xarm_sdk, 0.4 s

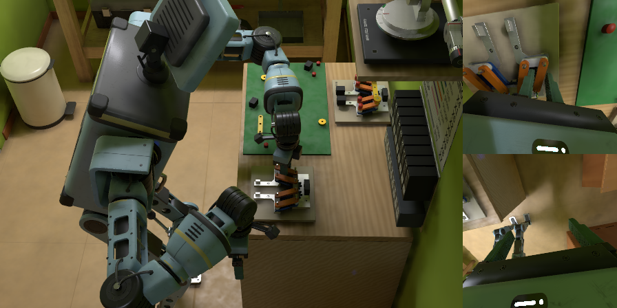R 329 -383 221, 0 0 -100, 0 -100 0, 110. L 447 27 54, 0 0 -100, 34 94 0, 23. Base. Camera 417 -1182 1563, -7 64 -76, 100 5 -5
right.set_servo_cartesian([328.9, -383.3, 221.3, -180.0, 0.0, 0.0])
right.set_gripper_position(850)
left.set_servo_cartesian([447.1, 27.1, 54.4, 179.8, -0.3, 160.1])
left.set_gripper_position(176)
base.move(0.0, 0.0, 0.0)

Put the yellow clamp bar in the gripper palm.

right.set_servo_cartesian([328.9, -383.2, 221.5, -180.0, 0.0, 0.0])
left.set_servo_cartesian([434.6, 60.5, 97.8, 179.8, -0.2, 148.8])
base.move(-0.1, 0.2, 0.0)
